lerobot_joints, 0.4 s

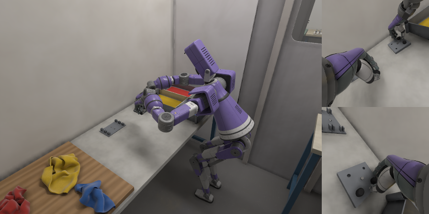R joints 118 -7 -95 43 71 -50 32, 682 133 835, 0 0 -100, 90 43 0, 35, tips 15 22 125, 21 72 126, 4 72 126, -13 72 122. L joints 98 80 -56 119 69 -71 38, 503 323 931, -1 0 -100, -100 4 1, 11, tips 14 -34 124, 22 -60 125, 4 -60 126, -13 -54 122. Torso joints 327. Base. Camera -372 1278 1760, 50 -69 -52, -82 -57 -2
{"right_j1.pos": 118.1, "right_j2.pos": -6.7, "right_j3.pos": -94.9, "right_j4.pos": 43.1, "right_j5.pos": 71.0, "right_j6.pos": -50.4, "right_j7.pos": 32.3, "right_grip.pos": 37, "right_thumb_x.pos": 14.9, "right_thumb_y.pos": 21.8, "right_thumb_z.pos": 124.6, "right_index_x.pos": 21.2, "right_index_y.pos": 71.8, "right_index_z.pos": 125.6, "right_middle_x.pos": 3.9, "right_middle_y.pos": 72.0, "right_middle_z.pos": 125.6, "right_ring_x.pos": -12.6, "right_ring_y.pos": 71.9, "right_ring_z.pos": 121.8, "left_j1.pos": 98.3, "left_j2.pos": 79.8, "left_j3.pos": -55.9, "left_j4.pos": 119.5, "left_j5.pos": 69.4, "left_j6.pos": -70.9, "left_j7.pos": 37.7, "left_grip.pos": 12, "left_thumb_x.pos": 14.3, "left_thumb_y.pos": -33.7, "left_thumb_z.pos": 124.0, "left_index_x.pos": 21.7, "left_index_y.pos": -60.4, "left_index_z.pos": 125.3, "left_middle_x.pos": 4.1, "left_middle_y.pos": -59.6, "left_middle_z.pos": 125.8, "left_ring_x.pos": -12.9, "left_ring_y.pos": -53.9, "left_ring_z.pos": 122.1, "t1.pos": 327.4, "forward.pos": 0.0, "left.pos": 0.0, "turn_left.pos": 0.0}

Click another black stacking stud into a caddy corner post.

{"right_j1.pos": 118.0, "right_j2.pos": -6.6, "right_j3.pos": -95.0, "right_j4.pos": 43.4, "right_j5.pos": 70.7, "right_j6.pos": -50.3, "right_j7.pos": 32.6, "right_grip.pos": 26, "right_thumb_x.pos": 15.4, "right_thumb_y.pos": 26.8, "right_thumb_z.pos": 123.6, "right_index_x.pos": 21.2, "right_index_y.pos": 67.8, "right_index_z.pos": 125.1, "right_middle_x.pos": 3.9, "right_middle_y.pos": 68.9, "right_middle_z.pos": 125.0, "right_ring_x.pos": -12.6, "right_ring_y.pos": 68.9, "right_ring_z.pos": 121.8, "left_j1.pos": 98.3, "left_j2.pos": 79.8, "left_j3.pos": -55.9, "left_j4.pos": 119.5, "left_j5.pos": 69.4, "left_j6.pos": -70.9, "left_j7.pos": 37.7, "left_grip.pos": 0, "left_thumb_x.pos": 17.5, "left_thumb_y.pos": -51.9, "left_thumb_z.pos": 117.2, "left_index_x.pos": 20.3, "left_index_y.pos": -49.1, "left_index_z.pos": 121.3, "left_middle_x.pos": 4.4, "left_middle_y.pos": -51.7, "left_middle_z.pos": 122.2, "left_ring_x.pos": -12.9, "left_ring_y.pos": -54.3, "left_ring_z.pos": 121.6, "t1.pos": 327.4, "forward.pos": -0.1, "left.pos": 0.0, "turn_left.pos": 0.0}
